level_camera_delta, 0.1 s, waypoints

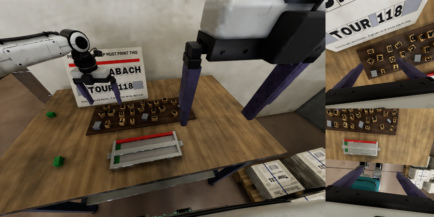R 109 166 143, 0 100 0, 99 0 11, 128. L -282 358 398, 0 100 0, 100 0 1, 128. Base. Camera 465, 0 72 70, 100 0 0

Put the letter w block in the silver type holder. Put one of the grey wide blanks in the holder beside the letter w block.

R475522527500498500460 L500503500500500499460 B500500500
